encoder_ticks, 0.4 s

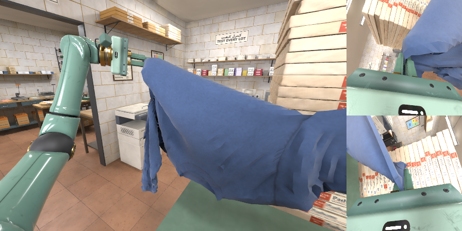R joints 97 62 -31 75 131 -87 -77, 521 -402 1561, 77 62 -14, 18 0 98, 3. L joints 90 54 -14 76 124 -98 -70, 520 400 1562, 78 -62 -13, -17 -1 -99, 7. Torso joints 434. Base. Head 32 16. Camera 117 49 1519, 82 51 -28, 53 -85 0
3147,2748,1694,2905,3540,1057,1172,3,3070,2661,1888,2917,3460,934,1250,7,434,0,0,2048,2411,2230

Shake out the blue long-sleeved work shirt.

3147,2748,1694,2905,3542,1056,1171,4,3070,2661,1889,2918,3460,935,1250,6,434,0,0,2048,2409,2230
